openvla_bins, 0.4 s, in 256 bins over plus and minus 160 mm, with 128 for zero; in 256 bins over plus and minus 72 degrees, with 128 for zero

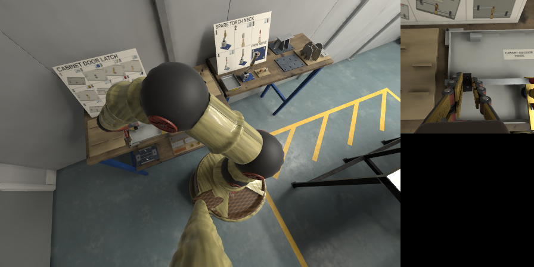R -386 -46 781, -16 0 99, 93 -35 15, 19. Base. Camera 755, 0 -40 -92

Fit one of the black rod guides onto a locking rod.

128 128 128 128 128 128 66 128 128 128
